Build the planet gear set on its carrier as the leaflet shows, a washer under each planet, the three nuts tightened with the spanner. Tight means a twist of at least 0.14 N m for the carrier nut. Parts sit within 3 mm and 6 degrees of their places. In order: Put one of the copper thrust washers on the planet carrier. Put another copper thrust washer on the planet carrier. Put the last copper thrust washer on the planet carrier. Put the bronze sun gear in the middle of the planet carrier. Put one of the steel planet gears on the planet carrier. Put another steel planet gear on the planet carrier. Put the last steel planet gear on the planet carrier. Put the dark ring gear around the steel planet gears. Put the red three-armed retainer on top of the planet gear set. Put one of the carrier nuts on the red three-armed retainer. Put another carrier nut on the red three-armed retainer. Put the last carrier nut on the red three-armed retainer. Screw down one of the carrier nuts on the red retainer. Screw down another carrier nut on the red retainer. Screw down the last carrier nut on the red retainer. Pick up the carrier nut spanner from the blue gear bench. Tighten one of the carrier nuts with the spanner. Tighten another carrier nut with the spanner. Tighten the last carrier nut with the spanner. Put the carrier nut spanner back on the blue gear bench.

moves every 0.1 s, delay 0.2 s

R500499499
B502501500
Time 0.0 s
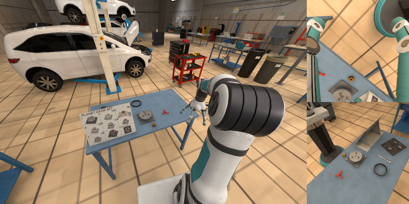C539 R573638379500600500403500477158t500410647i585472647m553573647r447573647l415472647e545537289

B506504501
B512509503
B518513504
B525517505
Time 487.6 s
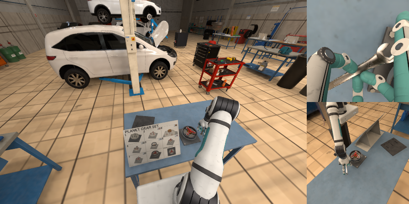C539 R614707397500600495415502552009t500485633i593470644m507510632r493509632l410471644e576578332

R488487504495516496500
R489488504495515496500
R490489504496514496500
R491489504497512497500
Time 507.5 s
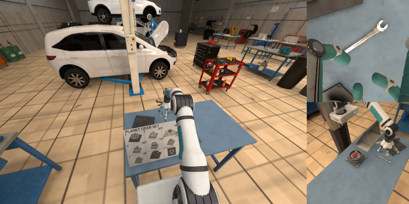C539 R530687437497600499597504525051t500466635i612463629m520527635r481527634l387463629e535582345

Rt500490509m505507508r495507508
Rt500491505m505506505r495507505
Rm503504502r497505503
hold
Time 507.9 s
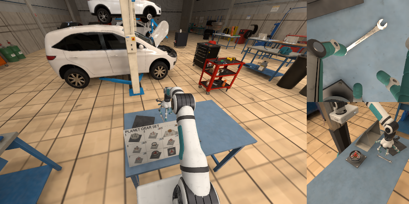C539 R530685437497600499597504525072t500456646i612463629m526536645r474535645l387463629e535581344

hold
hold
hold
hold
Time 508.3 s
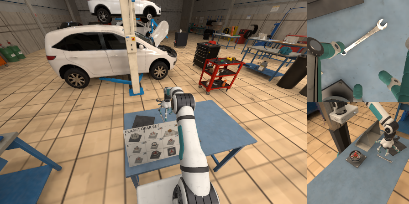C539 R530686437497600499597504525080t500452646i612463629m528539646r472539647l387463629e535581344

hold
hold
hold
hold
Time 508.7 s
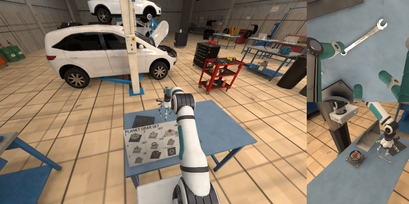C539 R530686437497600499597504525080t500452646i612463629m528539646r472539647l387463629e535581344

hold
hold
hold
hold
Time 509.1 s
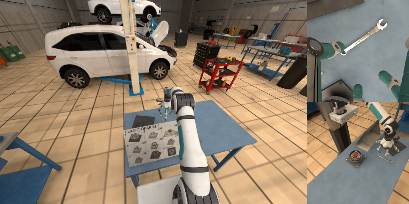C539 R530686437497600499597504525080t500452646i612463629m528539646r472539647l387463629e535581344

done
